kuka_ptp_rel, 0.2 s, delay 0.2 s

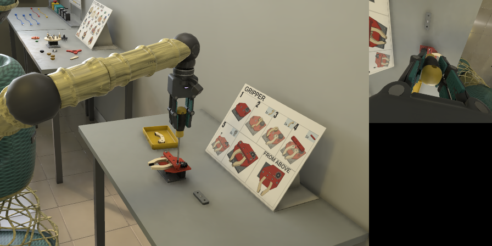R joints 133 44 65 96 -60 -94 -60, 722 -229 231, 0 0 -100, -96 -29 0, 31. Torso joints 405. Base. Camera 626 -1440 769, 8 91 -41, 100 -6 7

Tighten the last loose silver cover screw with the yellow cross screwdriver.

PTP_REL {A1 2.25, A2 -1.12, A3 -3.45, A4 0.00, A5 1.79, A6 1.79, A7 22.12}
GRIP(0.0)
SET_torso({t1 -1.0})
